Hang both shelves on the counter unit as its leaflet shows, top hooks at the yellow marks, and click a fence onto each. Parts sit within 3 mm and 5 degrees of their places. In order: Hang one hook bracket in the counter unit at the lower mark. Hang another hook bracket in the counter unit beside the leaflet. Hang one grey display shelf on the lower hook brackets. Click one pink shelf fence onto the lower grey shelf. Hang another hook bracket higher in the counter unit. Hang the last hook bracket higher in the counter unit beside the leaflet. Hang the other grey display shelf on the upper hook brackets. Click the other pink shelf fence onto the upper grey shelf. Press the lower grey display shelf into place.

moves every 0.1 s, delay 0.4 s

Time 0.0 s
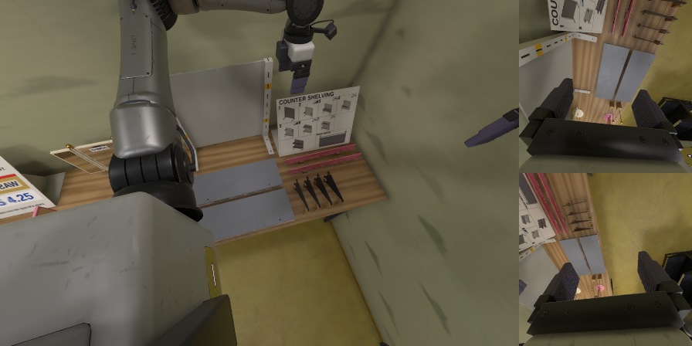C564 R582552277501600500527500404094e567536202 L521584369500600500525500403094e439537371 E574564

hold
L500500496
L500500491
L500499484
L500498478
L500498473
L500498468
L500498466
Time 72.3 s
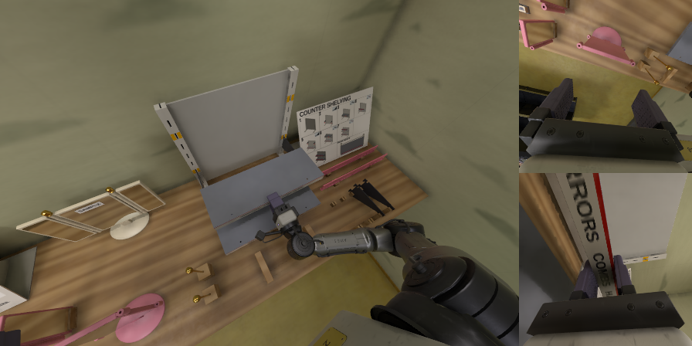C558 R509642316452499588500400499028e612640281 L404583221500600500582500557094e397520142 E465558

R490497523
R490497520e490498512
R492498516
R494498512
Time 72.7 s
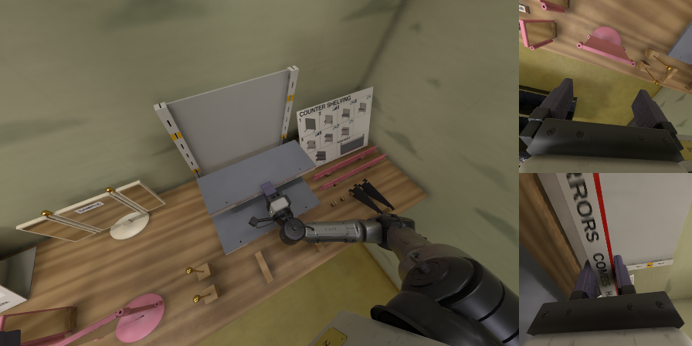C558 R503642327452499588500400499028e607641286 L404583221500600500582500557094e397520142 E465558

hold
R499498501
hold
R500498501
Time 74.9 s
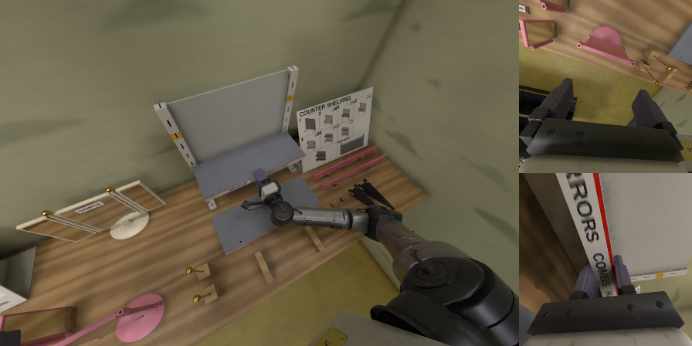C558 R497644339452499588501400499028e601641290 L404583221500600500582500557094e397520142 E465558

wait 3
R499498500
R499499499
R499500499
R499501499
R499501499
hold
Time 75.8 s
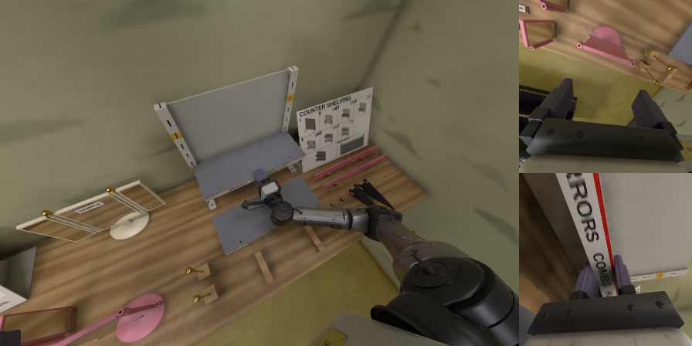C558 R497644339452499588501400499028e601641290 L404583221500600500582500557094e397520142 E465558

R500500501
R500501501
R500501501
R499501500
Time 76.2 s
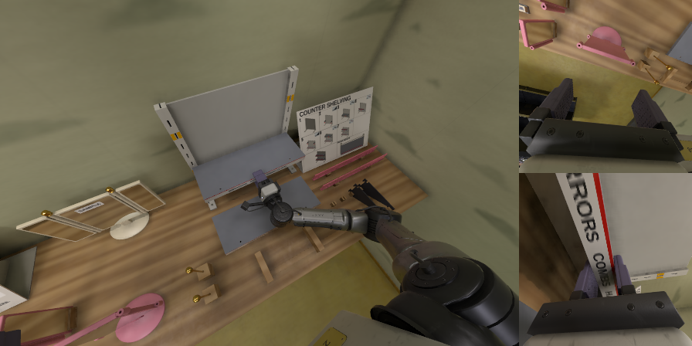C558 R497645338452499588501400499028e600641290 L404583221500600500582500557094e397520142 E465558

hold
R500499501
hold
hold
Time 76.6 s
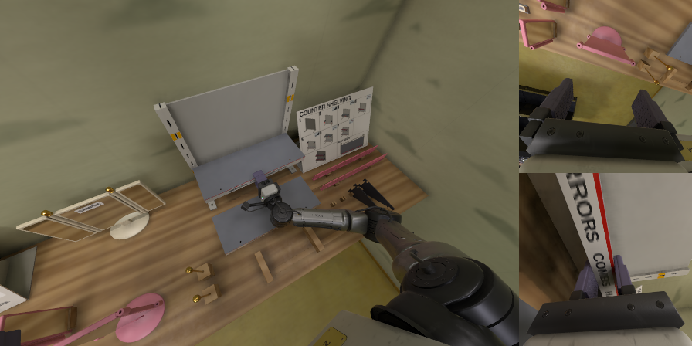C558 R497646338452499588501400499028e600642290 L404583221500600500582500557094e397520142 E465558

hold
hold
R500499500
R500500500
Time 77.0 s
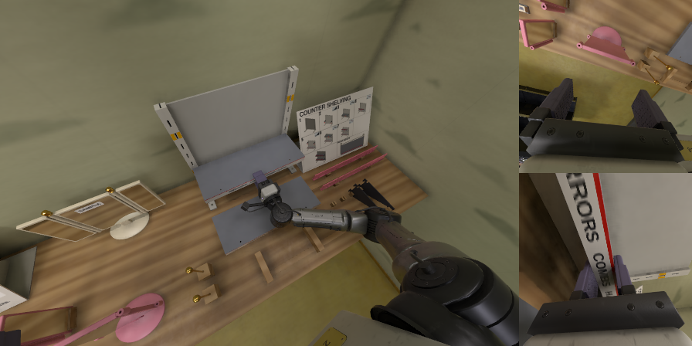C558 R497646338452499588501400499028e600642289 L404583221500600500582500557094e397520142 E465558

R499501501
R499502501
R500501501
R500501500
R500501501
R500501501
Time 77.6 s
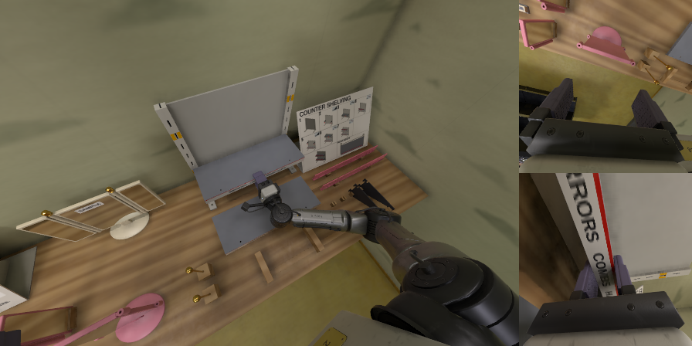C558 R496647338452499588501400499028e600642289 L404583221500600500582500557094e397520142 E465558

R500501501
R499501500502500501500
R499501500
R500501501502500501500
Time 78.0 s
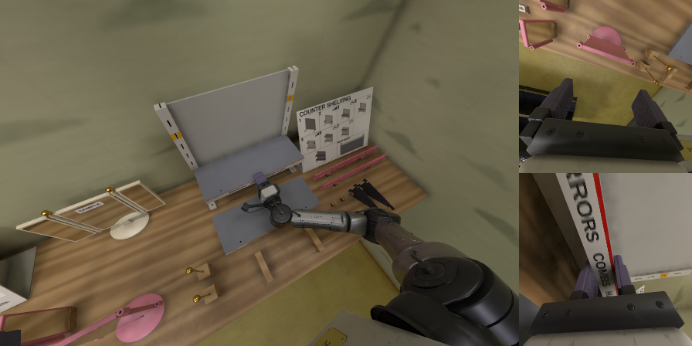C558 R497648338452499588501400499028e600642289 L404583221500600500582500557094e397520142 E465558

R500501501
R500502501502500501500
R500502500
R500501500502500501500
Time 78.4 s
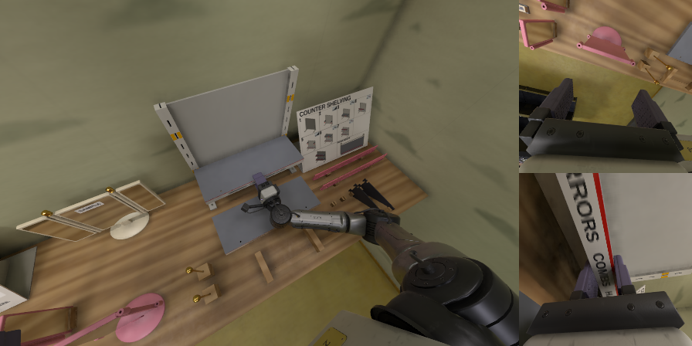C558 R496650338452498588501400498028e600643288 L404583221500600500582500557094e397520142 E465558

R500500501
R500500501
hold
hold
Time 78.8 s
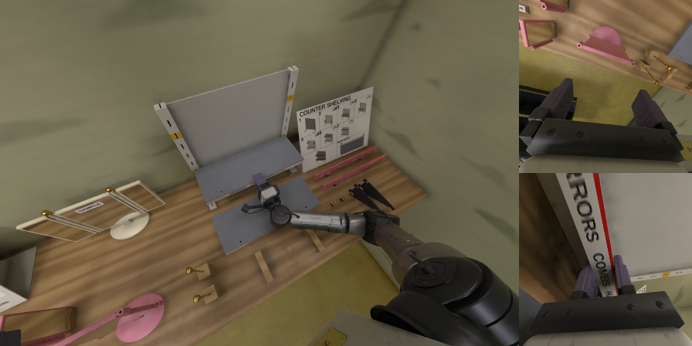C558 R497651338452497588501400497028e600643288 L404583221500600500582500557094e397520142 E465558

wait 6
R500500500
hold
R500500500500499501500
hold
hold
hold
hold
R500499500501500501500
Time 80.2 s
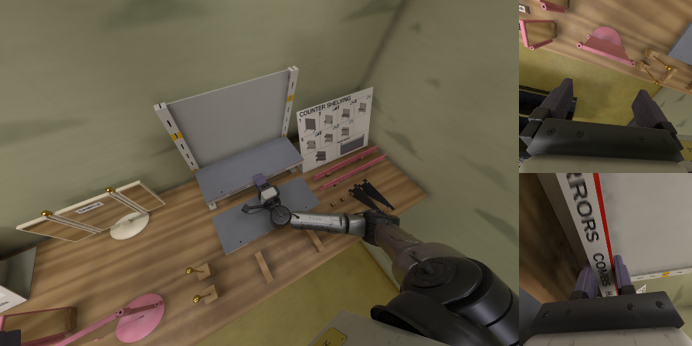C558 R497651339452497588501400497028e600643287 L404583221500600500582500557094e397521142 E465558

hold
hold
hold
R500500500500500500514
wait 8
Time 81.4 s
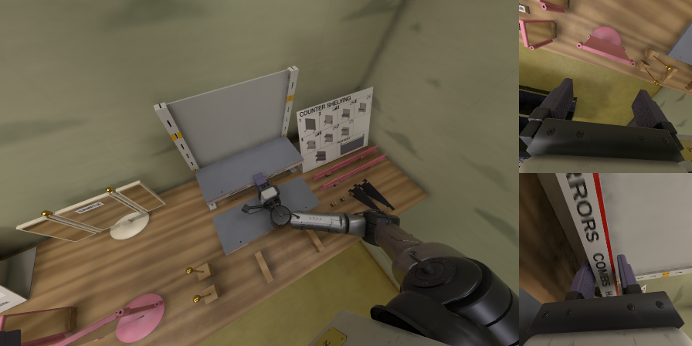C558 R497651339452497588501400497042e600643287 L404583221500600500582500557094e397521142 E465558

hold
hold
R500501499499500500500
hold
R500500500
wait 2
R502500495
R506500489
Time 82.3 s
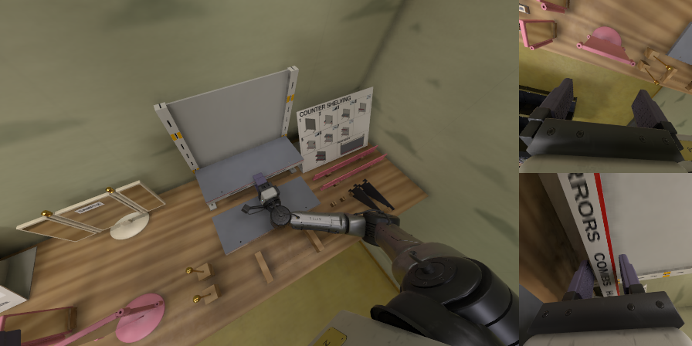C557 R497651338452498588501400498042e600643287 L404583221500600500582500557094e397521142 E465558

R510500481
R514498477
R517496479498500499500
R520495485494500497500
R523493495491500495500
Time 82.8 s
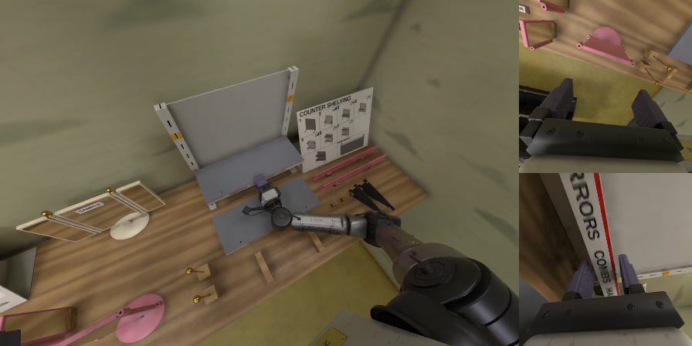C557 R499651334452498588501400498042e602643285 L404583221500600500582500557094e397521142 E465558

R524492503489500494500e524476513
R524491507488500493500
R524490507487500493500
R525490506487500493500
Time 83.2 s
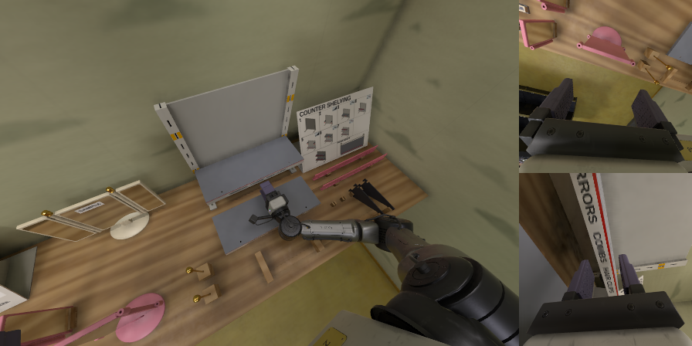C558 R506650327452505588498400504042e612639284 L404583221500600500582500557094e397521142 E465558

R525490505487500493500
R525491506488500493500
R525491506488500493500
R525490505487500493500
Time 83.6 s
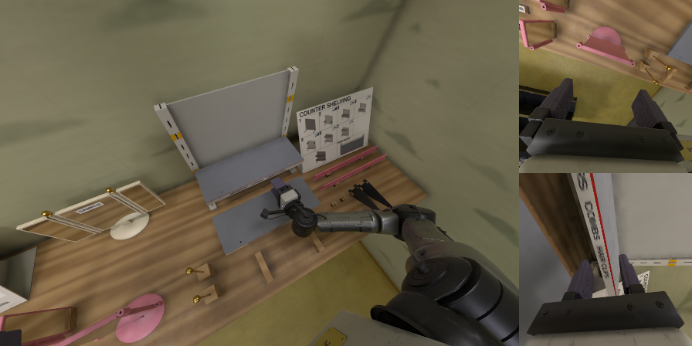C557 R517646330453525585488403522042e622626291 L404583221500600500582500557094e397521142 E465558

R525490504487500493488
R526491503487500493500
R526491503487500493500
R527492505487500493500
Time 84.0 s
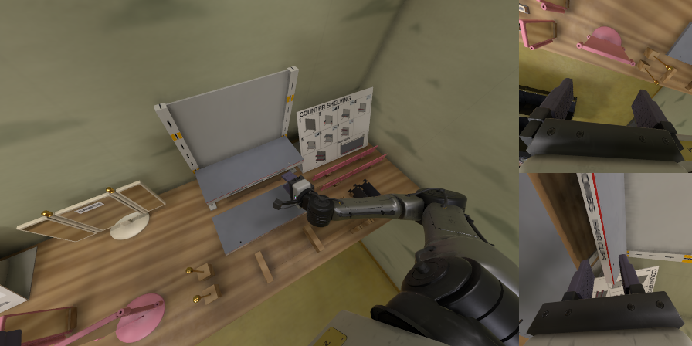C557 R528642332457545578478411540042e630609297 L404583221500600500582500557094e397521142 E465558

R529494508488500493500
R531499510488500494500
R533503510489500495500
R534506512489500495500
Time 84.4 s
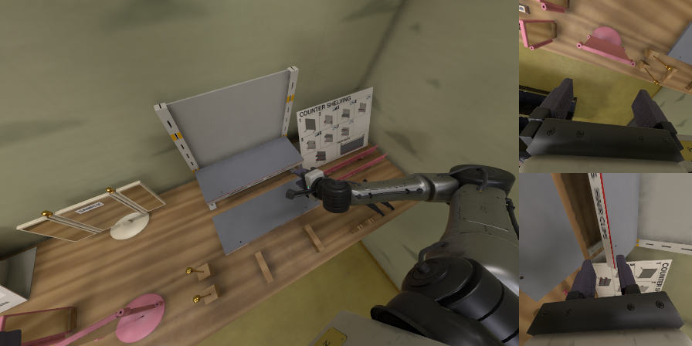C558 R539637333463564567469423556030e637586302 L404583221500600500582500557094e397521142 E465558

R535507514489500494500
R536508516489501494500
R537508515489500495500
R537508515490500495500
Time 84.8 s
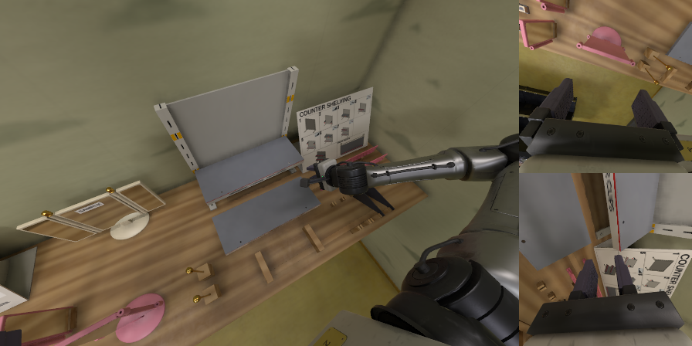C557 R553637338469577555462437568030e639561302 L404583221500600500582500557094e397521142 E465558

R538508515490500494500
R538508515489500494500e479469510
R538506515489500495500
R533506513490501495500
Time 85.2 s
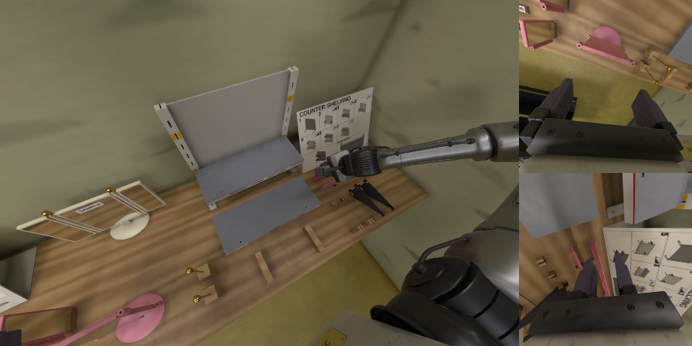C557 R569641345476588542458452577030e636545301 L404583221500600500582500557094e397521142 E465558

R527505512492501495500e470482517
R525505511493500496500e497502504
R530505511492500496500
R535506511490500495500
